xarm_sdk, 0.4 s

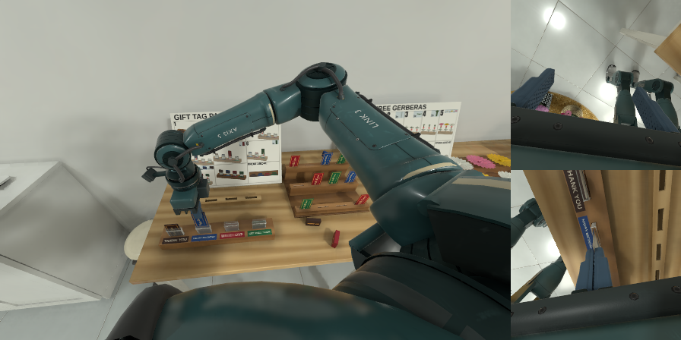R 413 -26 133, -2 1 -100, 92 -38 -2, 0. L 352 378 213, 0 0 -100, 0 -100 0, 110. Base. Head -28 42. Camera 103 -39 534, 65 -35 -67, -47 -88 0
right.set_servo_cartesian([412.8, -26.3, 133.2, -178.7, 0.1, 67.4])
right.set_gripper_position(0)
left.set_servo_cartesian([351.6, 378.2, 212.9, 179.9, -0.1, 0.0])
left.set_gripper_position(850)
base.move(0.0, 0.0, 0.0)
head.move(-28.1, 42.1)

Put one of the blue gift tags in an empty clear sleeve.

right.set_servo_cartesian([414.1, -26.6, 110.9, -178.7, 0.1, 67.4])
left.set_servo_cartesian([351.7, 378.2, 212.9, 179.9, -0.1, 0.0])
base.move(-0.1, 0.0, 0.0)
